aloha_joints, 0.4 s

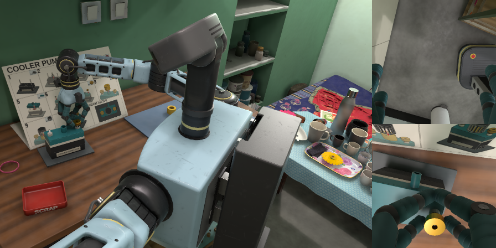R joints 85 31 -79 67 -98 96 -41, 584 -202 117, 0 -1 -100, -23 -97 1, 0, tips 18 -5 130, 19 6 130, -19 18 130, -19 -17 131. L joints 30 119 -27 112 -64 87 -83, 337 472 221, 0 0 -100, 0 -100 0, 112, tips 19 66 131, 19 -66 131, -19 -66 131, -19 66 131. Torso joints 639. Base. Camera -160 576 811, 32 -78 -55, -89 -44 11
[0.531, 2.082, -0.468, 1.949, -1.120, 1.518, -1.454, 1.00, 0.019, 0.066, 0.131, 0.019, -0.066, 0.131, -0.019, -0.066, 0.131, -0.019, 0.066, 0.131, 1.480, 0.540, -1.375, 1.168, -1.707, 1.679, -0.723, 0.00, 0.018, -0.005, 0.130, 0.019, 0.006, 0.130, -0.019, 0.018, 0.130, -0.019, -0.017, 0.131, 0.639, 0.000, 0.000, 0.000]

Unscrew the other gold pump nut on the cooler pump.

[0.530, 2.082, -0.467, 1.949, -1.120, 1.518, -1.454, 1.00, 0.019, 0.066, 0.131, 0.019, -0.066, 0.131, -0.019, -0.066, 0.131, -0.019, 0.066, 0.131, 1.484, 0.539, -1.373, 1.167, -1.704, 1.681, -0.751, 0.00, 0.018, 0.003, 0.126, 0.019, -0.007, 0.123, -0.019, 0.005, 0.125, -0.019, -0.002, 0.125, 0.639, 0.000, 0.000, 0.000]
